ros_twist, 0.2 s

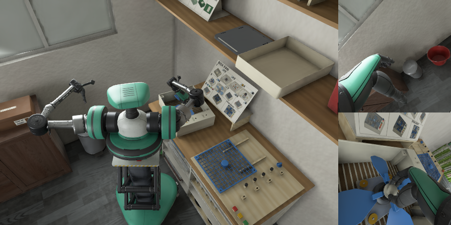R 515 -319 882, 0 1 -100, -42 -91 -1, 26, tips 14 26 124, 24 66 125, 6 68 125, -9 40 59, -21 40 53. L 366 405 1095, 0 0 -100, -91 -42 0, 96, tips 15 12 123, 21 -106 124, 4 -106 125, -13 -107 122, -28 -104 102. Base. Camera -842 -217 2271, 67 1 -74, 1 -100 -1

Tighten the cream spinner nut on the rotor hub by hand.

right_twist: {linear: {x: 0.001, y: -0.001, z: 0.027}, angular: {x: -0.01, y: 0.00, z: 0.06}}
right_gripper: {position: 0.026}
right_thumb: {thumb_x: -0.009, thumb_y: -0.083, thumb_z: 0.023}
right_index: {index_x: 0.009, index_y: 0.038, index_z: 0.011}
right_middle: {middle_x: 0.001, middle_y: 0.044, middle_z: 0.014}
right_ring: {ring_x: 0.001, ring_y: -0.001, ring_z: 0.009}
right_little: {little_x: 0.000, little_y: 0.000, little_z: 0.007}
left_twist: {linear: {x: 0.000, y: 0.000, z: 0.000}, angular: {x: 0.00, y: 0.00, z: 0.00}}
left_gripper: {position: 0.096}
left_thumb: {thumb_x: 0.000, thumb_y: 0.000, thumb_z: 0.000}
left_index: {index_x: 0.000, index_y: 0.000, index_z: 0.000}
left_middle: {middle_x: 0.000, middle_y: 0.000, middle_z: 0.000}
left_ring: {ring_x: 0.000, ring_y: 0.000, ring_z: 0.000}
left_little: {little_x: 0.000, little_y: 0.000, little_z: 0.000}
cmd_vel: {linear: {x: 0.000, y: 0.000}, angular: {z: 0.00}}
